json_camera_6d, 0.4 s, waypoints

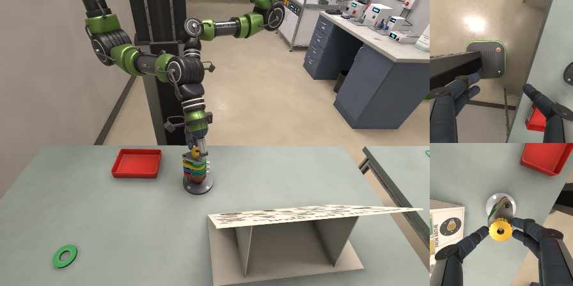R -55 23 635, -4 71 71, -41 -66 64, 37, tips 0 -29 145, 12 25 146, -12 25 146. L -87 -197 850, -3 71 70, 12 70 -71, 72, tips 0 45 146, 12 -44 147, -12 -44 147. Base. Camera 1482, 4 -71 -70
{"right": {"position": [-0.055, 0.023, 0.635], "rotation": [-0.912, 0.263, -0.316, -0.409, -0.656, 0.635], "gripper": 0.037, "thumb": [0.000, -0.029, 0.145], "index": [0.012, 0.025, 0.146], "middle": [-0.012, 0.025, 0.146]}, "left": {"position": [-0.087, -0.197, 0.850], "rotation": [0.993, -0.058, 0.107, 0.117, 0.699, -0.706], "gripper": 0.072, "thumb": [0.000, 0.045, 0.146], "index": [0.012, -0.044, 0.147], "middle": [-0.012, -0.044, 0.147]}, "base": [0.000, 0.000, 0.000]}

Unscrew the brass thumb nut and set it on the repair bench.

{"right": {"position": [-0.054, 0.024, 0.634], "rotation": [-0.809, -0.435, 0.395, 0.586, -0.553, 0.592], "gripper": 0.038, "thumb": [0.000, -0.028, 0.144], "index": [0.012, 0.026, 0.146], "middle": [-0.012, 0.025, 0.146]}, "left": {"position": [-0.086, -0.197, 0.849], "rotation": [0.993, -0.059, 0.107, 0.118, 0.699, -0.706], "gripper": 0.073, "thumb": [0.000, 0.045, 0.146], "index": [0.012, -0.044, 0.147], "middle": [-0.012, -0.044, 0.147]}, "base": [0.000, 0.000, 0.000]}
